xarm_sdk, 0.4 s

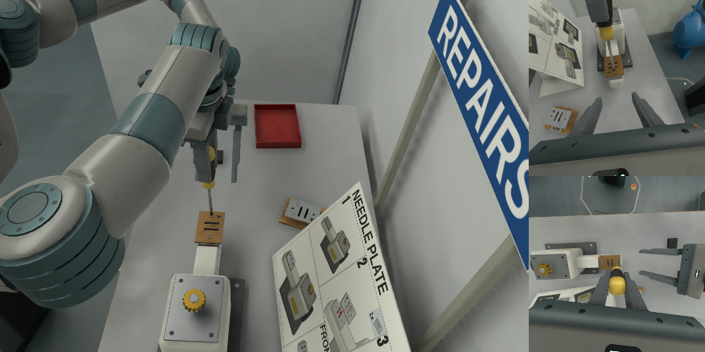R 498 162 263, 0 1 -100, -6 100 1, 29. L 475 257 129, 16 -65 -74, -97 -24 0, 70. Base. Camera 724 -343 870, -15 64 -75, 96 27 4
right.set_servo_cartesian([498.1, 161.6, 263.0, 179.6, -0.2, -176.7])
right.set_gripper_position(192)
left.set_servo_cartesian([475.2, 257.3, 129.0, 180.0, -42.1, -75.9])
left.set_gripper_position(462)
base.move(0.0, 0.0, 0.0)

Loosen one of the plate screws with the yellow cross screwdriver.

right.set_servo_cartesian([498.7, 161.8, 262.5, 179.5, -0.2, -170.8])
right.set_gripper_position(0)
left.set_servo_cartesian([475.3, 257.2, 129.0, 179.9, -42.1, -75.9])
base.move(0.1, 0.0, 0.0)
